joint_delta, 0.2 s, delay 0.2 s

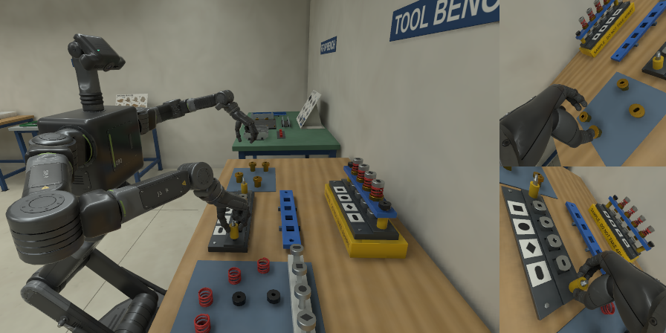R joints 81 57 -84 114 68 -53 24, 470 -166 915, 1 1 -100, 78 62 1, 19, tips 16 30 124, 24 63 125, 6 64 125, -10 43 56, -22 42 51. L joints 86 85 -72 105 90 -64 4, 456 418 1023, 0 0 -100, -96 29 -1, 45, tips 15 -17 125, 24 -77 126, 6 -77 125, -10 -40 66, -21 -39 59. Torso joints 281. Base. Camera 591 -853 1359, -9 93 -35, 100 8 -4

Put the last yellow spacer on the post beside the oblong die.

R484497496493484514501486t500502500i500500500m500500500r500500500l500500500 L500500500500500500500501t500500500i500500500m500500500r500500500l500500500 B500500500
